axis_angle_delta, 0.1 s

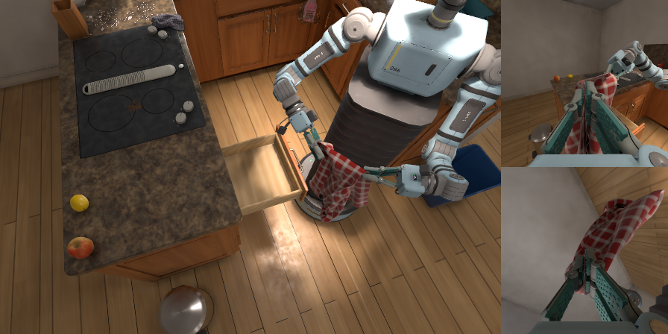R 441 -153 1197, 45 79 -42, -72 4 -70, 2. L 466 -3 1233, 25 -96 -7, -97 -25 0, 3. Camera 923 -159 1970, -39 -20 -90, -45 89 0

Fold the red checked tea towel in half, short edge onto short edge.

right position: 0.0 0.0 0.0; gripper: 0.0
left position: 0.0 0.0 0.0; rotation: -0.57 -0.24 0.79 0.1; gripper: 0.0
